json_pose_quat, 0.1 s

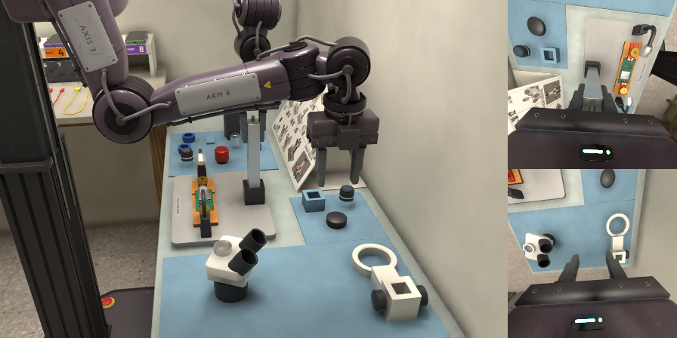R 501 -281 237, 0 0 -100, 100 0 0, 50. L 385 5 191, 0 0 -100, -100 -1 0, 28. Base. Camera 269 -968 655, 10 86 -49, 99 -12 -1
{"right": {"position": [0.501, -0.281, 0.237], "rotation": [0.000, -0.707, -0.707, -0.003], "gripper": 0.050}, "left": {"position": [0.385, 0.005, 0.191], "rotation": [0.002, -0.711, 0.703, 0.000], "gripper": 0.028}, "base": [0.000, 0.000, 0.000]}

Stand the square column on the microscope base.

{"right": {"position": [0.502, -0.281, 0.237]}, "left": {"position": [0.385, 0.005, 0.189], "rotation": [-0.001, -0.711, 0.703, -0.002], "gripper": 0.012}}
